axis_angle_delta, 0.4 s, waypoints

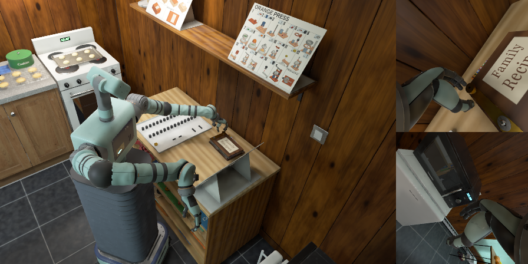R 533 -296 398, -16 -25 -95, 82 -57 1, 55, tips 13 6 105, 18 73 105, 4 74 106. L 422 644 76, 1 0 -100, -74 -68 0, 33, tips 12 -16 104, 20 -62 105, 5 -62 105. Base. Camera 742 -889 1391, -23 72 -65, 94 33 3

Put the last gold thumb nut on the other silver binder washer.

right position: -0.1 0.0 0.0; rotation: 0.88 -0.48 0.02 0.1; gripper: 5.5; thumb: 0.0 0.0 0.0; index: 0.0 0.0 0.0; middle: 0.0 0.0 0.0
left position: -13.5 -6.4 1.0; rotation: -0.01 0.01 1.00 27.4; gripper: 3.3; thumb: 0.0 0.0 0.1; index: 0.0 0.0 0.0; middle: 0.0 0.0 0.0
base: 0.0 0.0 0.0
